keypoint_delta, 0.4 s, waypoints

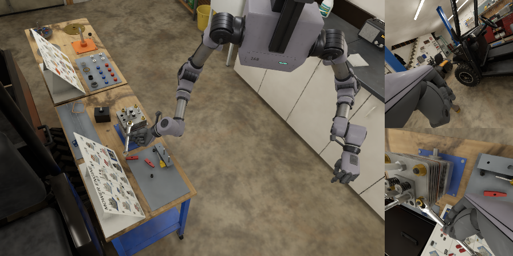R -219 1096 792, -99 2 -10, 1 99 11, 0, tips 16 42 124, 21 53 125, 5 51 125, -12 42 57, -28 40 51. L 706 986 529, -18 94 -30, 21 34 92, 0, tips 21 -44 80, 20 -47 125, 5 -44 74, -11 -40 66, -27 -37 60. Base. Camera 1256, 7 78 62, 100 -9 0

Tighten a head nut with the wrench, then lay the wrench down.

R500500504t502509497i500495499m500494497r500501499l500499500 L500500500500500500500500500t500499500i500500500m500500500r500500500l500500500 B500500500
